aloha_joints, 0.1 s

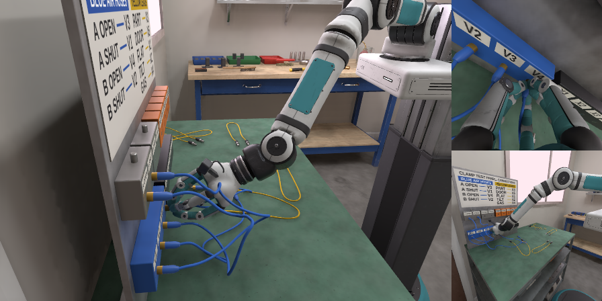R joints -44 76 62 71 -34 61, 747 484 127, 86 10 -49, -4 -96 -27, 7, tips 0 -10 145, 10 -3 147, 6 9 146, -8 11 147, -12 -4 147. Torso joints 849. Base. Camera 636 1001 520, 1 -90 -45, -100 -1 1
[-0.770, 1.324, 1.078, 1.238, -0.590, 1.073, 0.04, 0.000, -0.010, 0.145, 0.010, -0.003, 0.147, 0.006, 0.009, 0.146, -0.008, 0.011, 0.147, -0.012, -0.004, 0.147, 0.849, 0.000, 0.000, 0.000]

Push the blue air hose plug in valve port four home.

[-0.766, 1.326, 1.072, 1.253, -0.582, 1.057, 0.00, 0.000, -0.009, 0.142, 0.003, -0.001, 0.140, 0.002, 0.004, 0.140, -0.003, 0.003, 0.140, -0.003, -0.001, 0.140, 0.849, 0.000, 0.000, 0.000]
